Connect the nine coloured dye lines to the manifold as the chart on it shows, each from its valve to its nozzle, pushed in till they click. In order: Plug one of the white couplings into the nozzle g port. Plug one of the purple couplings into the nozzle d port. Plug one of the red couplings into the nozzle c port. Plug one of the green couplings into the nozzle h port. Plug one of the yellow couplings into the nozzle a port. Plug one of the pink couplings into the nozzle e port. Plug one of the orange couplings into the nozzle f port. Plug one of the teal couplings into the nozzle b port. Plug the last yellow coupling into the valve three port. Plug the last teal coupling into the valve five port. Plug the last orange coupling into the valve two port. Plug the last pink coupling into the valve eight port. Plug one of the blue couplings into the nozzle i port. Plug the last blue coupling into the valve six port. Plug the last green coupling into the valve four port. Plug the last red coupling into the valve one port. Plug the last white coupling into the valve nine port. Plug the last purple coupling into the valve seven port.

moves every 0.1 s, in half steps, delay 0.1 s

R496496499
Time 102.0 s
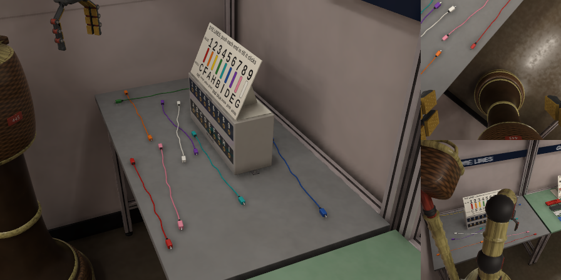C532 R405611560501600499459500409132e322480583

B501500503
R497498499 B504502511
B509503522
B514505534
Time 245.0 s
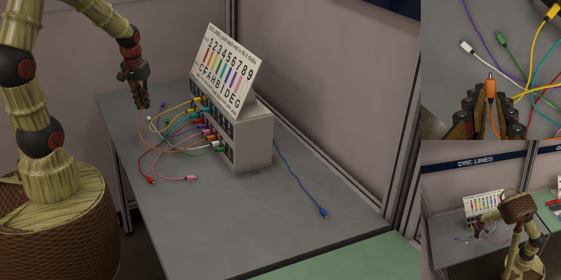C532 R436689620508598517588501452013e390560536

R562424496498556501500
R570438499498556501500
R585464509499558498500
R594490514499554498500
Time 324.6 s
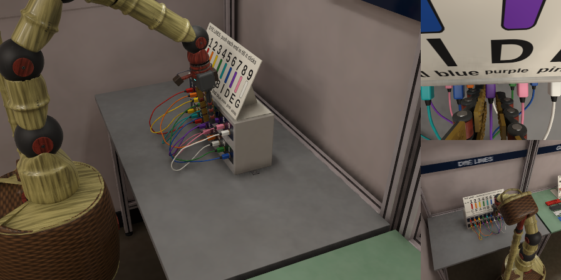C532 R497684577515599506538500407013e409562531

hold
hold
R499496496500502500519
hold
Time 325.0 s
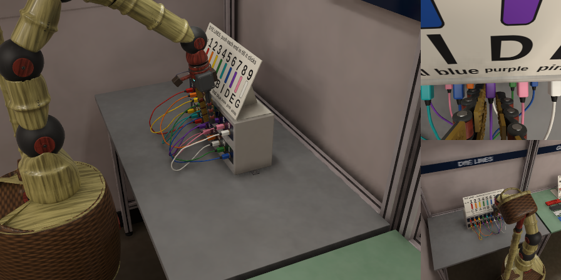C532 R497684577516598507538500407013e407561530

hold
R499496496501500497500
hold
hold
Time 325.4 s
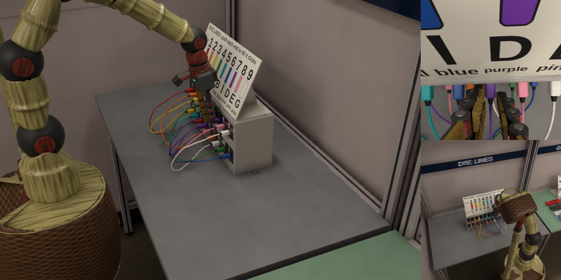C532 R497684576516598507537500407019e407561529

hold
hold
R492482494
R477456489
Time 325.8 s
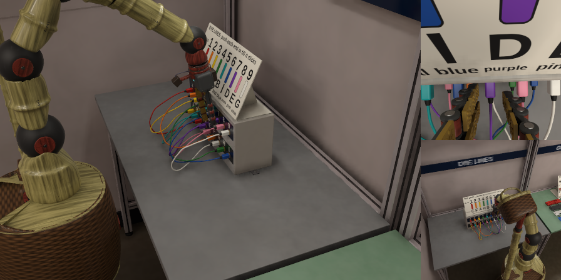C532 R497684576516598507537500407032e407561529

R457426481
R436410473
R421406466
R411410463499500503500
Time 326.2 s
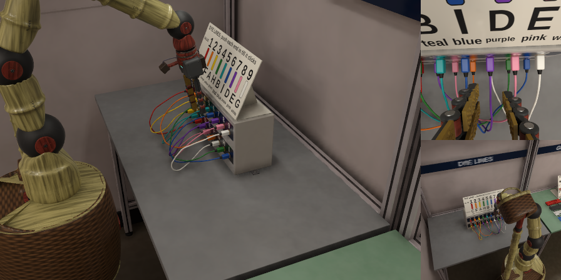C532 R487668572517598507537500407032e394557523

R414422464
R426434468
R447456476499500504500
R475478488
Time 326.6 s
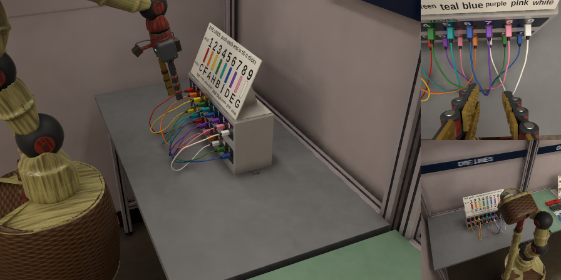C532 R470653565517598507537500407032e374554511

hold
hold
hold
hold
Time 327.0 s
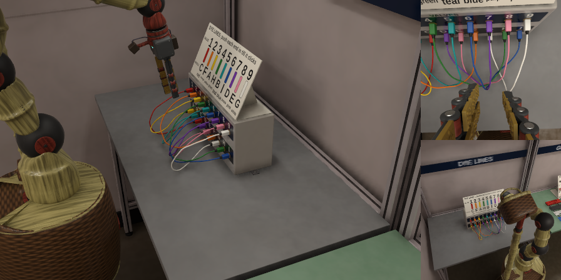C532 R469652565516599507537501407032e371554510

hold
R496496495
R496496495
hold
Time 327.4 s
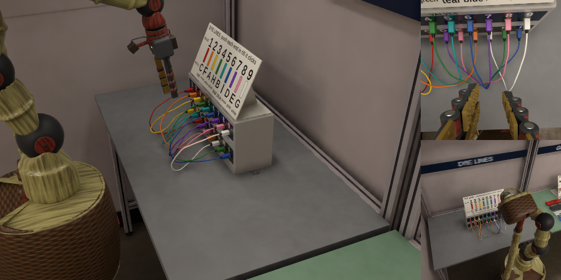C532 R468652565516599507537501407032e371554510

hold
hold
hold
hold
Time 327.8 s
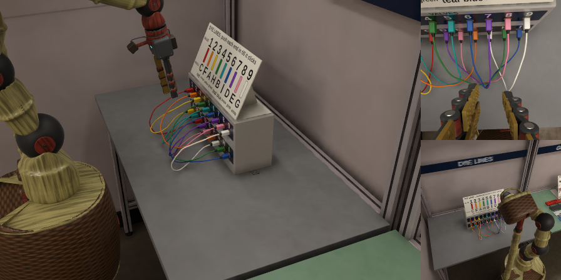C532 R468652565516599507537501407032e370554510

hold
hold
hold
hold
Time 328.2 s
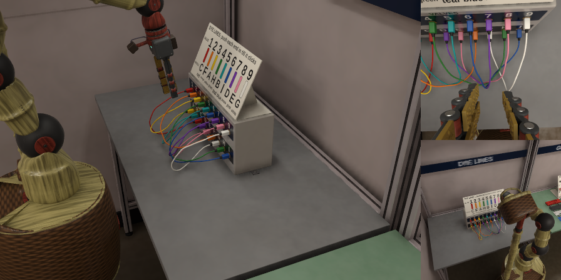C532 R468652565516599507537501407032e370554510

done
